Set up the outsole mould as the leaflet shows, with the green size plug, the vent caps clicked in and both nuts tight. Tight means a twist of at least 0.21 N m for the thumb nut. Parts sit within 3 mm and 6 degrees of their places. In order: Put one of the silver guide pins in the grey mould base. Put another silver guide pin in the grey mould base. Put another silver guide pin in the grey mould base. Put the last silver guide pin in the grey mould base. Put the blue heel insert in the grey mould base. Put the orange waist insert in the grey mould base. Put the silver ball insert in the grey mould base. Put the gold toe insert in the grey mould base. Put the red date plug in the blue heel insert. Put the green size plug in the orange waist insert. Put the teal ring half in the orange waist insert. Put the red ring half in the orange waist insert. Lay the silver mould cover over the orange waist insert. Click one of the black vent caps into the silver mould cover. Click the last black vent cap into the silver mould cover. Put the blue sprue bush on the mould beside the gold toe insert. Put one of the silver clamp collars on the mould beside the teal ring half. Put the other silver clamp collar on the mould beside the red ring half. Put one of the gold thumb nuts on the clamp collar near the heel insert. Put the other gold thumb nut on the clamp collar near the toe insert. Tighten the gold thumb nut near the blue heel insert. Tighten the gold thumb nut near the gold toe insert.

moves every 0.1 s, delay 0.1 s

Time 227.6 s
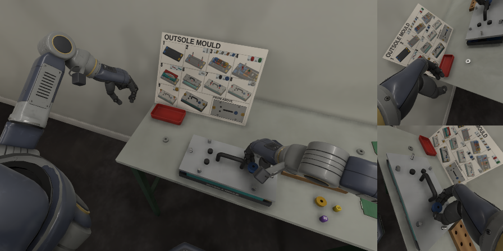C550 R556630318500600499468501595025t516526624i523566625m506566625r490543556l478542551e631562253 L449610370500600500410500456024t515473625i523434625m507434625r490460566l479461559e407593296

R502502498
R501501499
R500501500
R498500500
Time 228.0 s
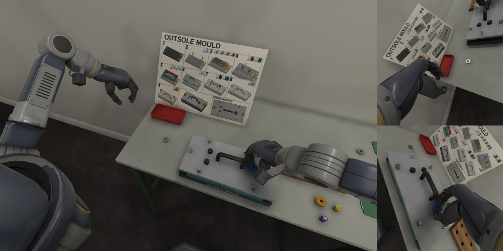C550 R557631318500600499468500595025t516526624i523566625m506566625r490543556l478542551e631563252 L449610370500600500410500456024t515473625i523434625m507434625r490460566l479461559e407593296

R498500498
R499500497
R500500497
R501500498
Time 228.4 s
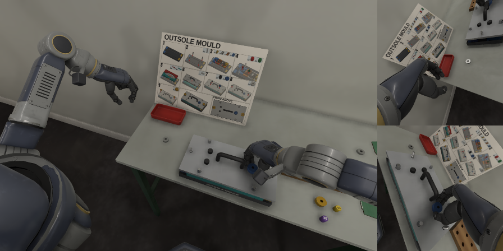C550 R556632318500600499468500595025t516526624i523566625m506566625r490543556l478542551e631564253 L449610370500600500410500456024t515473625i523434625m507434625r490460566l479461559e407593296

R502501499
R501504499
R499506499
Rt500510498
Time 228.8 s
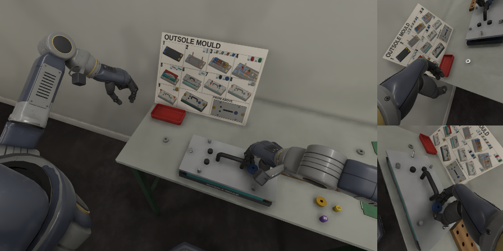C550 R556633318500600499468500595025t516526624i523566625m506566625r490543556l478542551e631565252 L449610370500600500410500456024t515473625i523434625m507434625r490460566l479461559e407593296

hold
hold
Rt500505499i500497499m500498499
Rt501500500i500501500m500499500
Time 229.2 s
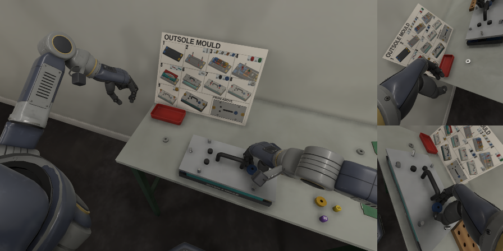C550 R556634318500600499468501595025t515526624i523566625m506566625r490543556l478542551e631566253 L449610370500600500410500456024t515473625i523434625m507434625r490460566l479461559e407593296

Rt501499500i500502500m500502500
Rt501498500i500503500m500503500
Rt500497500i500504500m500504500
Rt500493500i500507500m500508500r500499502l500499501
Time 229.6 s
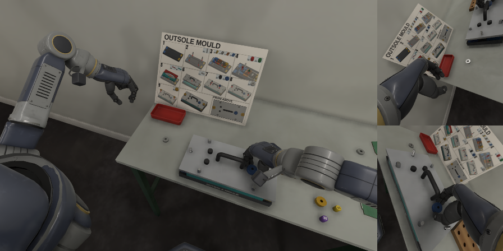C550 R556634318500600499468500595029t515524624i524568625m506568626r490543556l478542551e631565253 L449610370500600500410500456024t515473625i523434625m507434625r490460566l479461559e407593296

R501500499t500495500r500498506l501497503
Rt500497500r500499505l501498505
Rr500499503l500499503
Rr500500502l500500502
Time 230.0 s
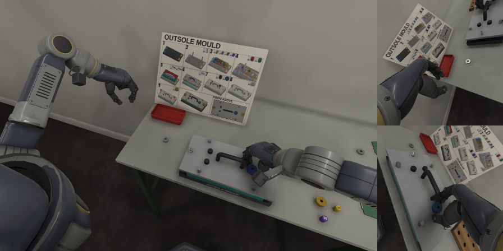C550 R556634318500600499468500595042t515518624i524575625m507575626r490541560l479539554e631565253 L449610370500600500410500456024t515473625i523434625m507434625r490460566l479461559e407593296

Rr500500502l500500502
Rr500500502
Rr500500502
Rr500500502l500500502
Rr500500502
R500494499r500500502
R499483499l501500501e501484502
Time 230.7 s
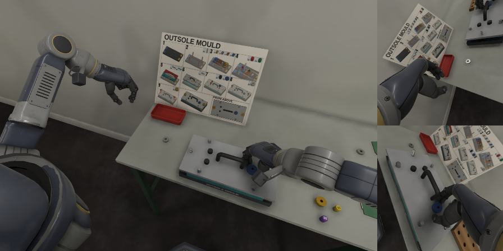C550 R556634318500600499468500595042t515518624i524575625m507576626r490541565l478539558e631565253 L449610370500600500410500456024t515473625i523434625m507434625r490460566l479461559e407593296

R493471502
R483464508
R471466514
R460476521e474488546
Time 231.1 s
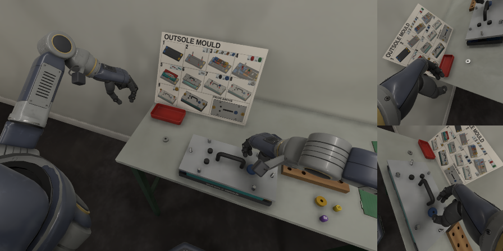C550 R553622320500600500468500595042t515518624i524575625m507576626r490541566l479539559e629558257 L449610370500600500410500456024t515473625i523434625m507434625r490460566l479461559e406593296

R454486524e467493550
R453494525e463499547
R453500524e459503543
R453503524e459506538
